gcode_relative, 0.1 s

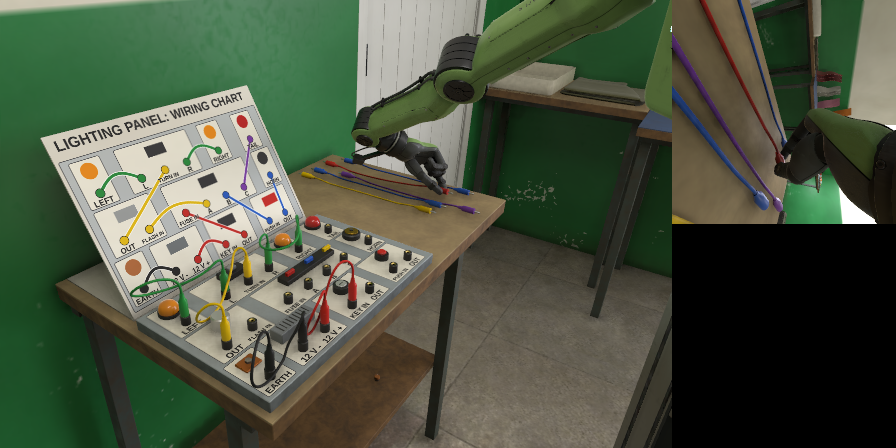R 184 -589 845, -53 50 -69, -68 -73 0, 0, tips 15 38 124, 16 60 126, 7 45 63, -10 43 55. Camera 512 490 1332, -7 -88 -47, -100 8 1

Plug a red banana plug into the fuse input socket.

G91 G1 X0.2 Y-0.3 Z4.2 A0.0 B0.1 C-0.5 S0.0
